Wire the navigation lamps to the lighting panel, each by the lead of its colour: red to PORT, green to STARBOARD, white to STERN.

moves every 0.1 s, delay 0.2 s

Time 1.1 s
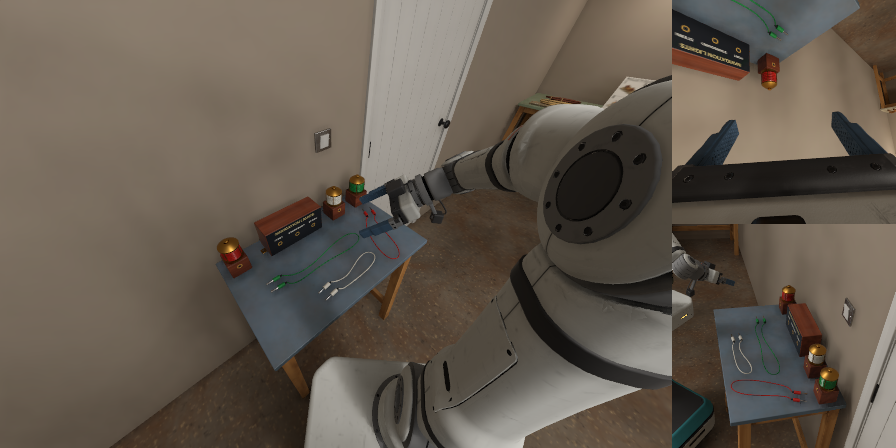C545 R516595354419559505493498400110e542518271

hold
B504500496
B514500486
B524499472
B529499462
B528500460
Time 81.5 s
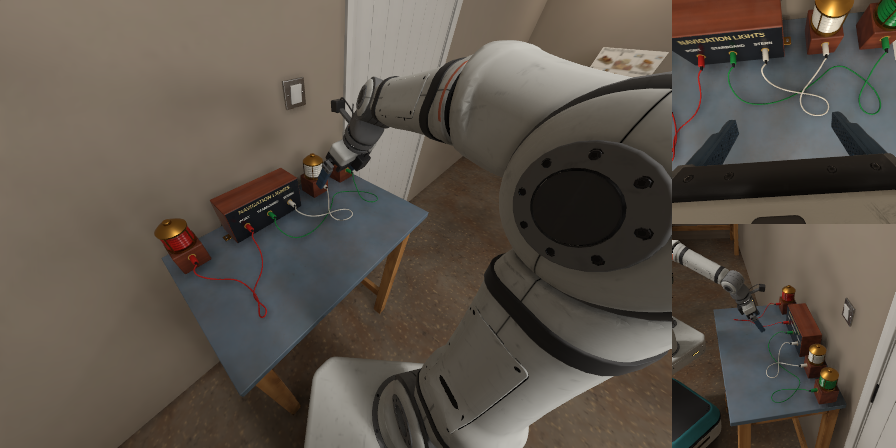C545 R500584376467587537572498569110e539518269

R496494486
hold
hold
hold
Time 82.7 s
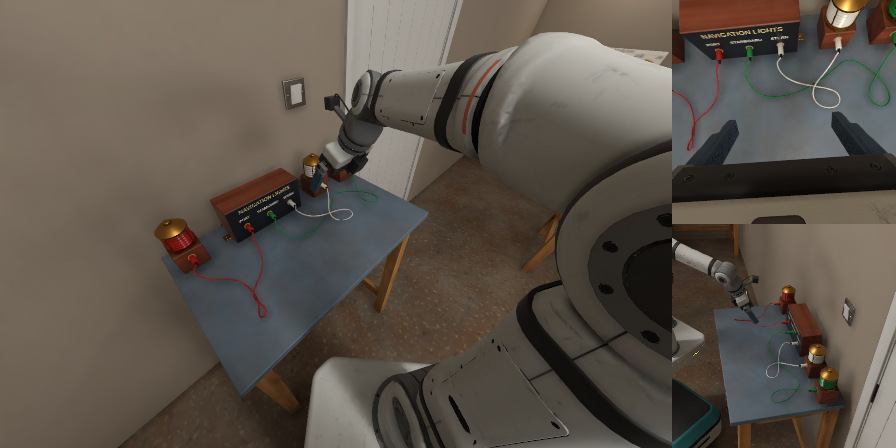C545 R499582371467587536572499569110e540518263

hold
hold
hold
hold
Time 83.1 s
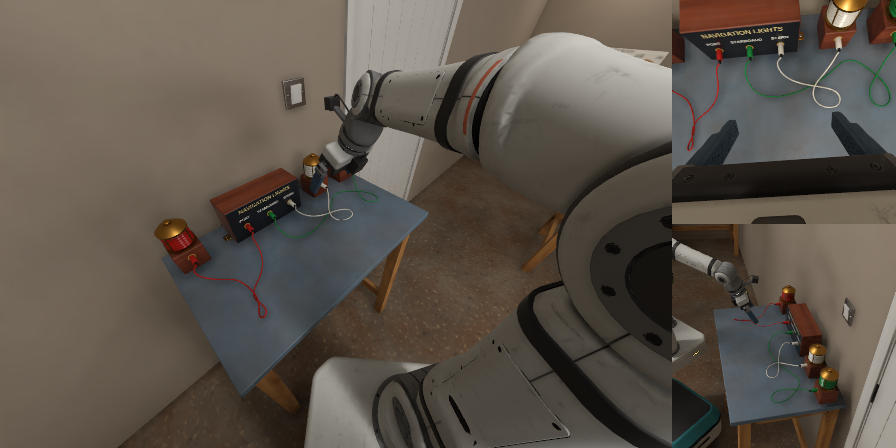C545 R499582371467587536572499569110e540518263

hold
hold
hold
hold
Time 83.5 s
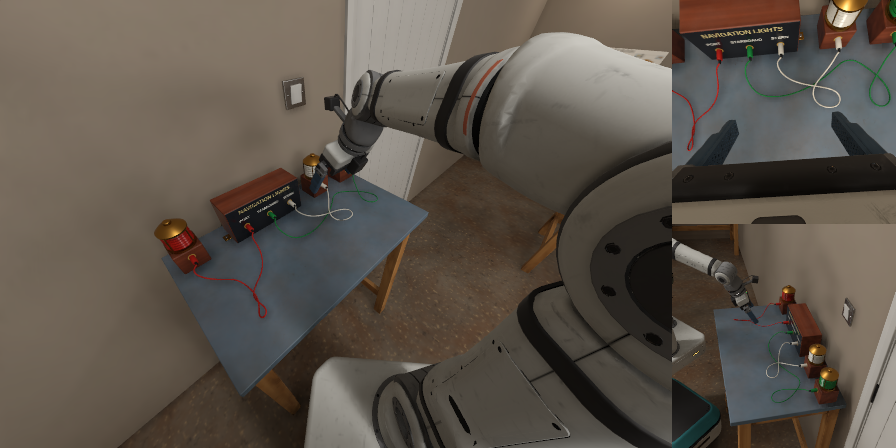C545 R499582371467587536572499569110e540518263

done
